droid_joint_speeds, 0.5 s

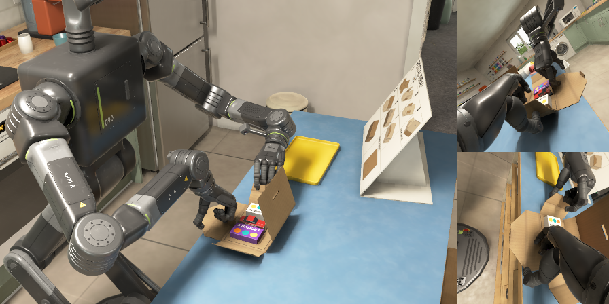R joints 58 32 -80 119 50 -72 26, 334 -16 14, -9 -16 -98, 51 84 -19, 39, tips 15 9 116, 15 83 116, 6 44 74, -10 40 66, -21 39 59. L joints 25 41 -31 97 109 -62 -69, 414 112 53, 6 -53 -84, -9 84 -54, 29, tips 16 -16 107, 16 -77 108, 6 -43 74, -10 -40 66, -21 -39 59. Torso joints 322. Base. Camera 834 -1014 869, -36 79 -50, 92 39 -3

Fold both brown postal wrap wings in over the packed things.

[0.03, 0.06, 0.04, 0.08, 0.04, -0.02, 0.01, 0.56, 0.000, 0.000, 0.000, 0.000, 0.003, 0.000, 0.000, 0.000, 0.000, 0.000, 0.000, 0.000, 0.000, 0.000, 0.000, -0.15, 0.13, 0.28, -0.36, 0.44, -0.34, -0.50, 0.73, 0.000, 0.000, 0.000, 0.003, 0.016, 0.000, 0.000, 0.000, 0.000, 0.000, 0.000, 0.000, 0.000, 0.000, 0.000, 0.001, 0.000, 0.000, 0.000]
